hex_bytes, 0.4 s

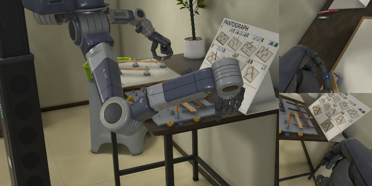R 198 500 1231, -8 95 30, 34 -26 90, 20, tips 15 30 124, 21 64 126, 4 64 125, -12 65 122, -28 67 109. L 77 578 2128, 3 100 1, -98 3 19, 4, tips 18 -32 107, 19 -59 108, 6 -44 64, -10 -42 57, -22 -41 52. Base. Camera 629, -2 33 94, 100 6 0

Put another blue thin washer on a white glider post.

800800800800800800CBD8008008008008008008008008008008008008008008007FE802845800800800FFF800800800800800800800800800800800800800800800800800800
